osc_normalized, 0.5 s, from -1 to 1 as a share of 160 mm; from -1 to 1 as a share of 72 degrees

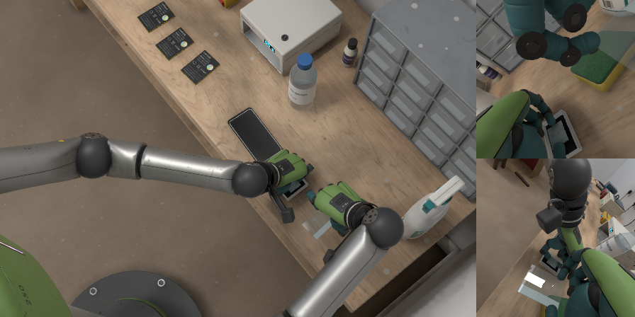R 627 -185 905, 1 0 -100, -3 100 0, 24, tips 16 20 107, 17 73 107, 6 44 64, -10 42 57, -22 41 52. L 638 -61 808, 0 0 -100, -100 1 0, 15, tips 17 -25 107, 18 -66 108, 6 -45 64, -10 -42 57, -22 -41 52. Camera 342 -357 2104, 17 31 -94, 79 -61 -6

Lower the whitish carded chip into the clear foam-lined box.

[0.000, 0.000, 0.000, 0.000, 0.000, 0.000, 0.82, 0.000, 0.000, 0.000, 0.000, 0.000, 0.000, 0.000, 0.000, 0.000, 0.000, 0.000, 0.000, 0.000, 0.000, 0.000, 0.000, 0.000, -0.003, 0.000, 0.000, 0.000, 0.59, -0.001, 0.036, 0.009, -0.005, -0.053, 0.013, 0.000, 0.000, 0.000, 0.000, 0.000, 0.000, 0.000, 0.000, 0.000]
